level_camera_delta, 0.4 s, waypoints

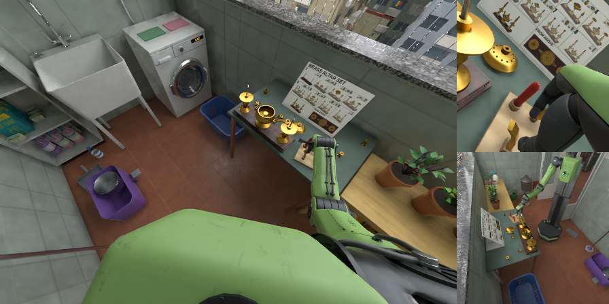R 441 722 412, 4 100 -1, 56 -2 83, 17, tips 15 24 124, 15 69 125, 7 43 74, -10 40 66. Base. Camera 886, 0 88 48, 100 0 0

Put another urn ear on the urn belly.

R501545499500500502501t500501499i500500500m500500500r500500500 B500500500
